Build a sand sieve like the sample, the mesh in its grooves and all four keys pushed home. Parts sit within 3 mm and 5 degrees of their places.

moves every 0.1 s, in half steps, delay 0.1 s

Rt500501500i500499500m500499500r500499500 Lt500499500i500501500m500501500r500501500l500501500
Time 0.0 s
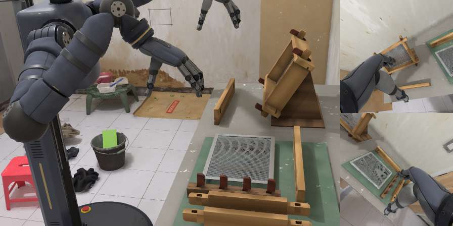C524 R493582462500600500600500497096t515488623i521606624m504606625r487607622l472604602e413586440 L531567561499600500400499504096t515512623i521394624m504394625r487393622l472396602e490538639

R505506491497492498500t500503501i500498501r500497500l500498501 L502510505500502500500t500497501i500502501r500503500l500502501
R512518475494480494500t500515503i500492502m500494500r500494500l500496502 L505526516500504500500t500487503i500508502m500506500r500505500l500503502
R515526465490474492500t500504501i500496501m500495500r500496500l500497502 L506536522500506500500t500496501i500504501m500501500
R515530465490472494500t500503501i500497501m500500501r500495500l500496502 L505540519500506500500t500494501i500504501m500500501r500504500l500503502
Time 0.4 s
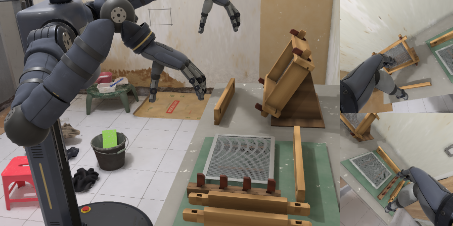C524 R495586457504600496600497509088t515498625i521599626m504601625r488601622l472601604e413591442 L531572563500600500400500507089t515503625i521401626m504398625r488398622l472398604e491541643

R512530466490470494500t500510501i500494501m500499500 L505540519500506500500t500502499i500500499m500503500l500501501
R509532466490470492500t500502500i500499500r500495500 L507540520500506500500t500494501i500503501m500504500r500504500l500503502
R509530466489472491500t500510501i500495501m500495500r500497500l500498501 L507540520500506500500t500500499i500502499m500502499r500503500
R510530465489472491500t500495498i500501499m500497500r500497500l500497502 L507542520500506500500t499500500i500500499r500504500l500503501
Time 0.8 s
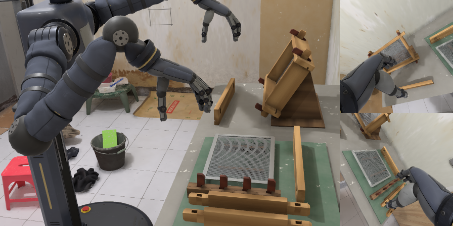C524 R498592451510599491596493528082t515501626i521597626m504601625r488597622l472598606e412596444 L532580567500600500401500511086t515502625i521402626m504400625r488402622l472402606e491545647

R513530464489470491500t500498499i500499499m500495500r500496500l500496502 L507544520500506500500t500492501i500504500m500503500r500503500l500502501
R514530462490470492500t500497499i500500499m500495500r500495500l500498501 L507544520500506500500t500498499i500503500m500505500r500503500l501500500
R513530464490470492500t500502499i500497499r500495500l501496502 L507542520500506500500t500499499i500505500m500506500r500504500l501503501
R510528465488472493500i500496500m500495500r500495500l501496502 L506540522500506500500t500501499i500503500m500505500r500504500
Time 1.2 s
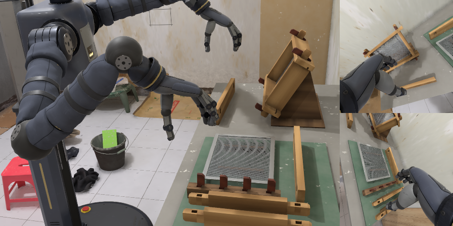C524 R501598442518598487586491549079t515500625i521595626m504595626r488592622l472594607e412600446 L534589571500600500401500515078t515498625i521406626m504403625r488406621l472404606e491550653

R512526466488472493500t500503500i500496500m500495500r500495500 L506542522500506500500t500497500i500504500m500505500r500504500l500504502
R514526467490470492500t500505500i500494500m500495500r500496500l500496501 L507542520500506500500t500495500i500504500m500505500r500504500
R514528467490470492500t500505500i500491500m500495500r500495500l499496500 L505542519499506502500i500504500m500505500r500504500l499502500
R514528467489472491500t500505500i500495500m500494500r500496500l499498500 L505542521500506500500i500501500m500501500r500505500
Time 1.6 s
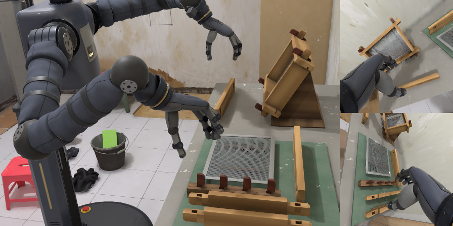C524 R505604435527595485573491568068t515505624i521588626m504589626r488586622l473586610e413601446 L535598576499600500402499520070t515495625i521411626m504410625r488411621l473410609e490556658

R512528466489472491500t500504500i500496500m500495500r500495500l499501499 L504542523500506500500t500488500i500506500m500504500r500504500l500503500
R510528465489472491500t500505500i500496500m500495500r500496500l499502498 L502540522500506500500t500497500i500503500m500504500r500503500l500503500
R511528463490470494500t500504500i500495500m500495500r500495500l499497498 L504540523500506500500t500496500i500504500m500505500r500504500l500504500
R513526464490470494500t500505500i500495500m500495500r500495500l500495498 L506540522500506500500t500499500i500504500m500505500l500503500
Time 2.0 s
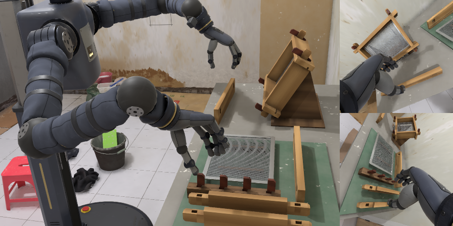C524 R508610427536592484556492582056t515511624i521581626m504582626r488580622l473583610e416600446 L536607580499600500403499524059t515489625i521416626m504414625r488416621l473414609e489561664

R513528464489472491500t500504500i500495500m500495500r500495500l500498499 L508540523500506500500t500496500i500504500m500505500r500504500l500504500
R514532462489472491500t500505500i500495500m500494500r500495500l500496500 L509538521500506500500i500505500m500505500r500504500
R511532463490470494500t500505500i500495500m500494500r500495500l500494500 L506540522500506500500t500496500i500505500m500505500r500504500l500504500
R509532464490470494500t500504500i500494500m500494500 L506540522498506499500i500502500m500501500r500503500
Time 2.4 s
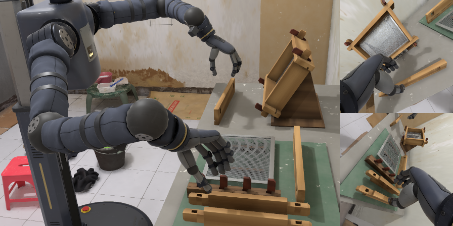C524 R511617419544589486536497593044t515516624i521575626m504575626r488574622l472577609e423596445 L538616585499600501404499529050t515485625i521421626m504420625r488421621l473419609e487565668

R506524473492478493500t500504500i500496500 L505530516t501485498i500507499m500504500
Rt500504500 L501514507500502500500t500496500i500503500m500501500
Rt500505499i500497499m500498499 Lt501489498i500507499m500505499
Rt501509498i500495499m500497499 Lt499507500i500497500m499500500
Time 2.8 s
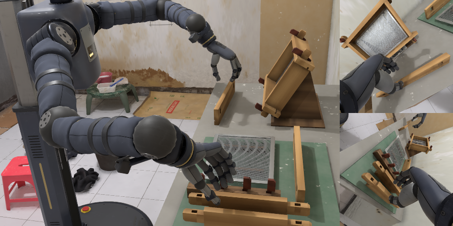C524 R513620415549587489524499597034t515521624i521570626m504570626r488571622l473573609e430593446 L538621587500600500405500531036t515477624i521427625m504424625r488423622l473421609e485569671

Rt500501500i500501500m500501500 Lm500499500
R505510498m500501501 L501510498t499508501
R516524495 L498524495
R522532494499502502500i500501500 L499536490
